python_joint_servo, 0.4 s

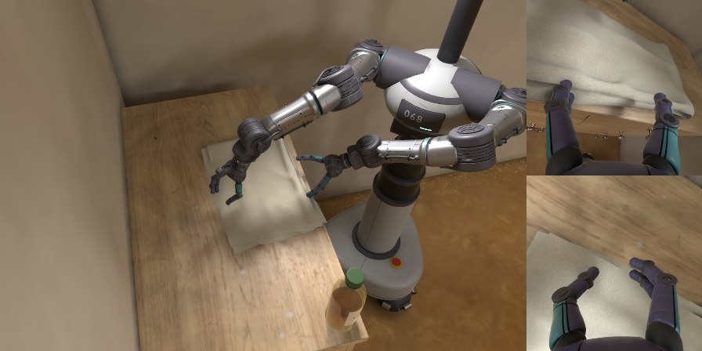R joints 113 -8 -49 58 -122 42 -121, 520 -318 936, 49 -22 -84, -19 -97 14, 32, tips 0 -22 96, 8 21 97, -8 21 97. L joints 107 -7 61 95 21 33 39, 351 -185 912, 51 -72 -47, -63 -69 36, 83, tips 0 49 96, 8 -48 97, -8 -48 97. Torso joints 266. Camera 1003 78 1790, -54 -32 -78, -51 86 0
right.servo_j([1.970, -0.138, -0.851, 1.009, -2.128, 0.738, -2.119])
right.gripper.move(0.032)
right.move_thumb(0.000, -0.022, 0.096)
right.move_index(0.008, 0.021, 0.097)
right.move_middle(-0.008, 0.021, 0.097)
left.servo_j([1.859, -0.126, 1.060, 1.652, 0.366, 0.578, 0.686])
left.gripper.move(0.083)
left.move_thumb(0.000, 0.049, 0.096)
left.move_index(0.008, -0.048, 0.097)
left.move_middle(-0.008, -0.048, 0.097)
torso.move(0.266)

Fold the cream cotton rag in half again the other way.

right.servo_j([1.981, -0.016, -0.935, 0.987, -2.191, 0.966, -1.979])
right.move_index(0.008, 0.022, 0.097)
left.servo_j([1.847, -0.123, 1.061, 1.646, 0.360, 0.569, 0.689])
left.move_middle(-0.008, -0.053, 0.095)
